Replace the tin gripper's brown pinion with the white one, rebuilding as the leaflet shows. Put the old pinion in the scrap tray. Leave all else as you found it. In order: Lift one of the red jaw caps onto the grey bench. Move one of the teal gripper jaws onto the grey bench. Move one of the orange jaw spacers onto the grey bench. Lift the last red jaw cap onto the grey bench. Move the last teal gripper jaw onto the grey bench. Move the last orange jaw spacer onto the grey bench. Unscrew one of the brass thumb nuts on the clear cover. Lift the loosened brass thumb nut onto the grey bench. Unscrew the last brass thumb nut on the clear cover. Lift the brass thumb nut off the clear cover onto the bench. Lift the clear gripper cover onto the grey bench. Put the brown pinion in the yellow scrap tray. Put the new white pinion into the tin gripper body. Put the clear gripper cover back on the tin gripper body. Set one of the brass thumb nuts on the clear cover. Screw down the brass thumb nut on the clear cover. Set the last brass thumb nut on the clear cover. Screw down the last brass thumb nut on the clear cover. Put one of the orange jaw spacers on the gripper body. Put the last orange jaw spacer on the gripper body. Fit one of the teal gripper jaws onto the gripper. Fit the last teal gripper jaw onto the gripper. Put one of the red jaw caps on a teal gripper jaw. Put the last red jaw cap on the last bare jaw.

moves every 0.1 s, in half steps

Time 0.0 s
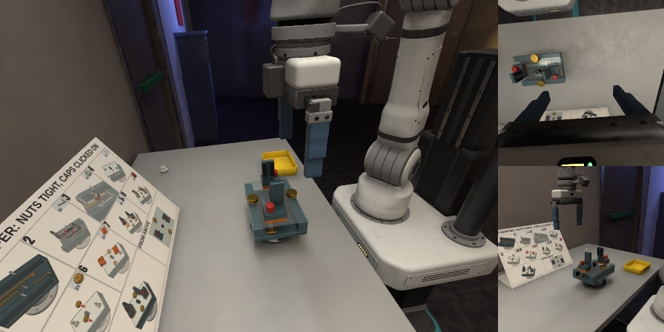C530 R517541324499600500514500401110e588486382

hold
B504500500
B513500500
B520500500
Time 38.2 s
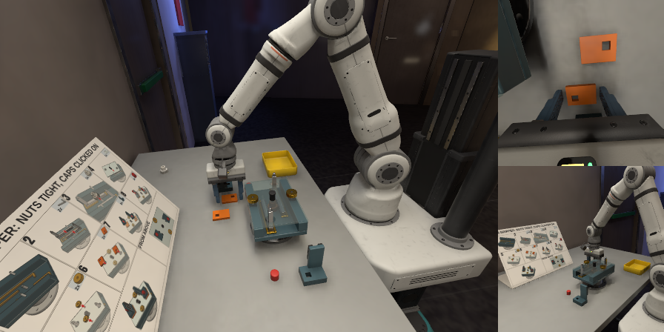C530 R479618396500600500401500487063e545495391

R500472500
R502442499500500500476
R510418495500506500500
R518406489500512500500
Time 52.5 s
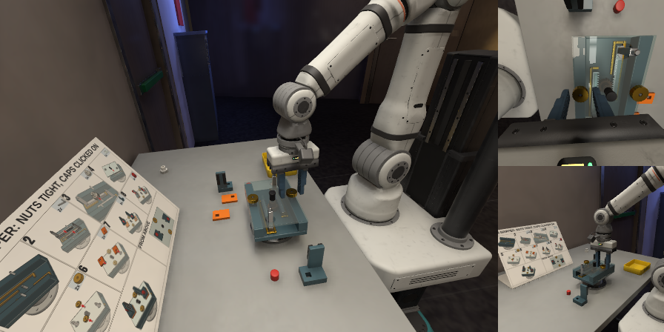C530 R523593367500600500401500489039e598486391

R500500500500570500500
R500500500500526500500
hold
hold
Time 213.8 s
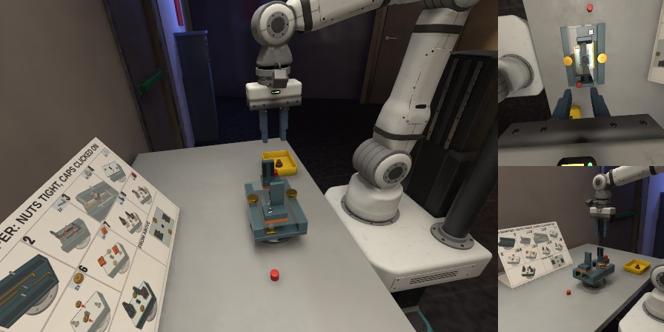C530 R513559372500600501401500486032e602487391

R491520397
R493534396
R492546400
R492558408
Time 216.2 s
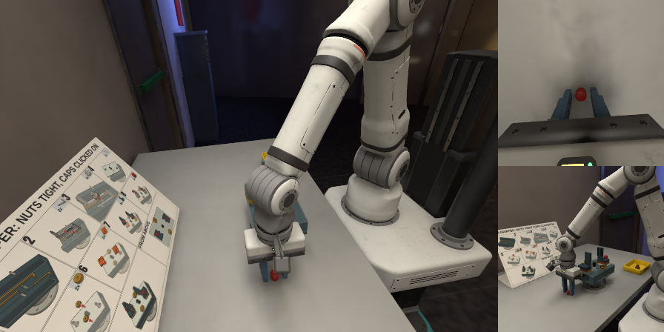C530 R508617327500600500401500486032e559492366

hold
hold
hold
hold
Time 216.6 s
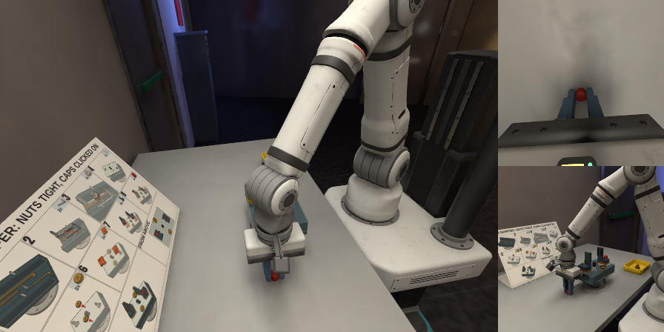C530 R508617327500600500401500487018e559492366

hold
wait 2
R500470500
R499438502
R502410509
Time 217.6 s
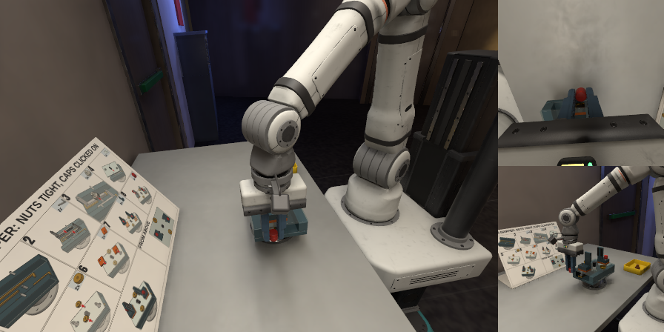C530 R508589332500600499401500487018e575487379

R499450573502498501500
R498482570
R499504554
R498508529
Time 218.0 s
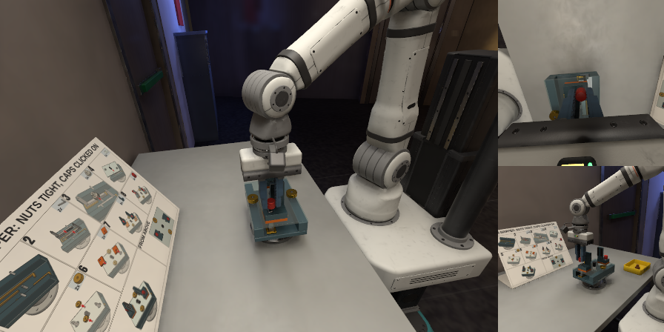C530 R508583346500600500401500486018e583486385

R499504510
hold
hold
R500512500
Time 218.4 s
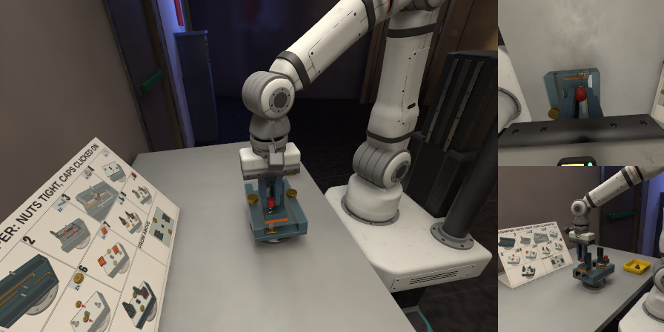C530 R508584347500600500401500486018e583486385

R500522500
R498526499
R500522500
R500514500
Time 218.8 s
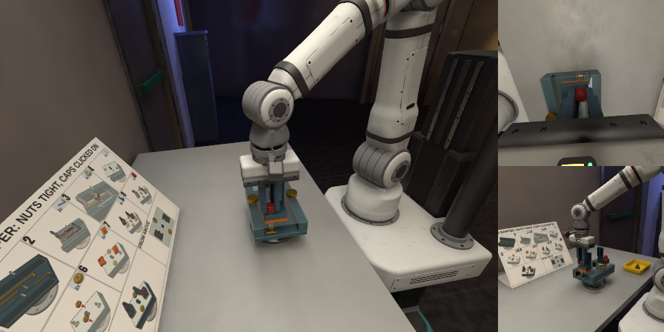C530 R508588347500600500401500486018e581486384

hold
hold
R500504500
R500498500
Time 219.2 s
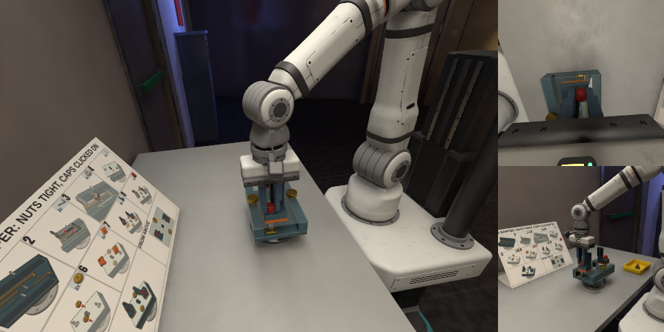C530 R508588347500600500401500486018e581486384

hold
hold
R500498500
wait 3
R500498500
R500496500
hold
hold
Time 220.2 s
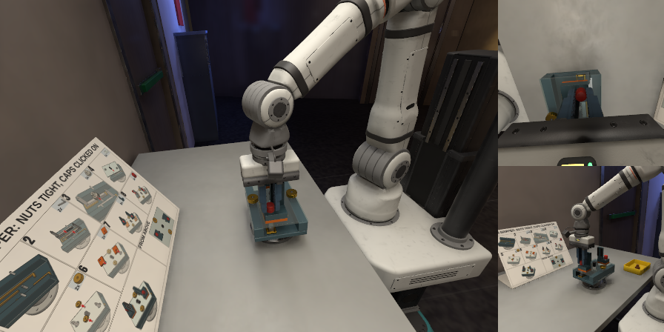C530 R508587347500600500401500486018e581486384

R500498500500500500515
R500498500500500500514
hold
hold
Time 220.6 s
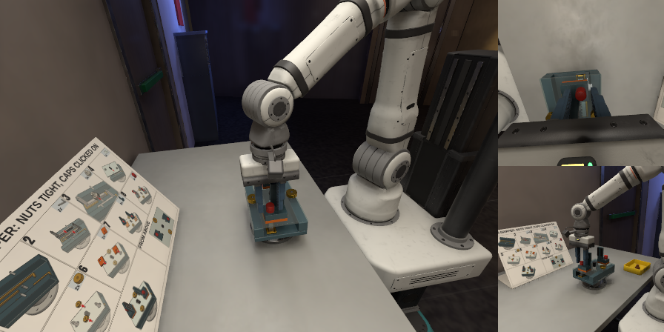C530 R508587347500600500401500486032e581486384

hold
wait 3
R500474500
R500446500
R502422501
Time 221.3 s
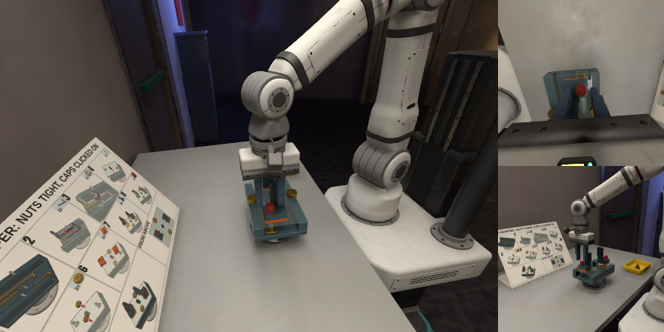C530 R508582347500600500401500486032e584486385

R503410503500500500540
R505404504500500500540
R509408505501500498540
R513432506501500498540
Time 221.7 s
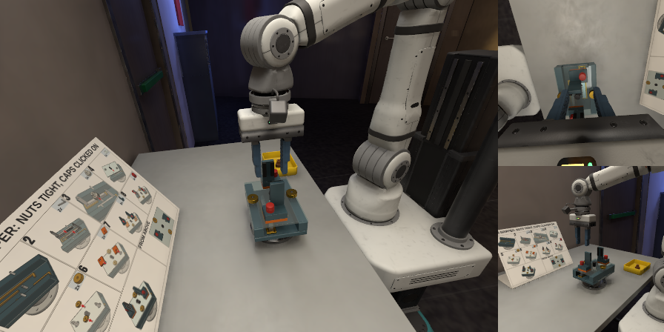C530 R509562348500600500401500486046e590486389

R513462506500500500534
R509484505
hold
R500500500
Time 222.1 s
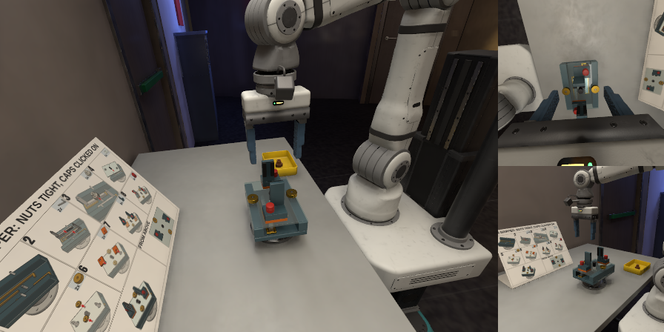C530 R511557349500600500401500486080e593486390

hold
hold
hold
hold
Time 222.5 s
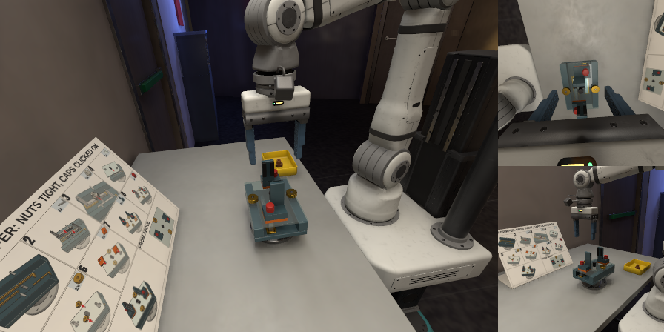C530 R511557349500600500401500487080e593486390

hold
hold
hold
hold
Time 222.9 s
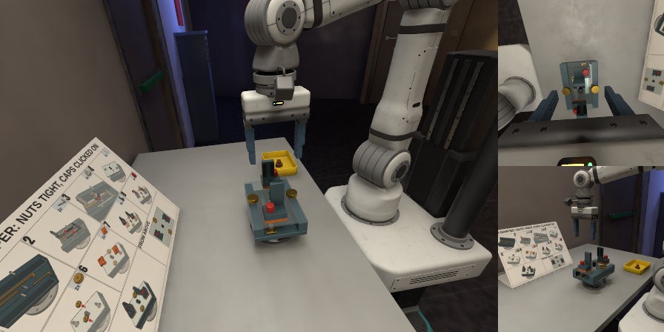C530 R511557349500600500401500487080e593486390

done
